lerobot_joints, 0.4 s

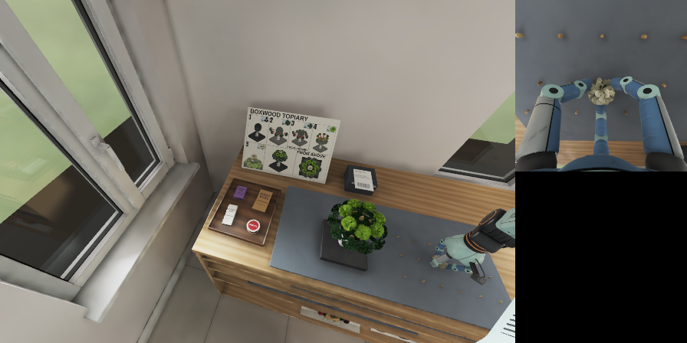R joints 35 54 89 4 34 -98, 451 -321 824, 0 0 -100, 50 87 0, 32, tips 0 -22 146, 21 12 147, -22 13 147. Torso joints 320. Base. Head 15 48. Camera 44 230 1570, 65 17 -74, 26 -97 0
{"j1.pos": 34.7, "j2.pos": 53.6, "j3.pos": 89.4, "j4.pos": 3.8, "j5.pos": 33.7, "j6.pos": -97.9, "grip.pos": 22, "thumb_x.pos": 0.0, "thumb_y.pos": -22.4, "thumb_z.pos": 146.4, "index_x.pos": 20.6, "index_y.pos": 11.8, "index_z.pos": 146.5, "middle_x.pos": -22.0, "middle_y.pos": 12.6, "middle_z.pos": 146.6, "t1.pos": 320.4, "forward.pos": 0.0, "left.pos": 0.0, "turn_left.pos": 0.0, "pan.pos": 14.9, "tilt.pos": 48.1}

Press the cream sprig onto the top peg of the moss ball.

{"j1.pos": 34.8, "j2.pos": 49.7, "j3.pos": 90.4, "j4.pos": 4.1, "j5.pos": 37.0, "j6.pos": -98.1, "grip.pos": 12, "thumb_x.pos": 0.0, "thumb_y.pos": -17.6, "thumb_z.pos": 144.5, "index_x.pos": 14.3, "index_y.pos": 8.6, "index_z.pos": 143.9, "middle_x.pos": -14.6, "middle_y.pos": 8.0, "middle_z.pos": 143.6, "t1.pos": 320.5, "forward.pos": 0.0, "left.pos": 0.0, "turn_left.pos": 0.0, "pan.pos": 14.9, "tilt.pos": 48.1}
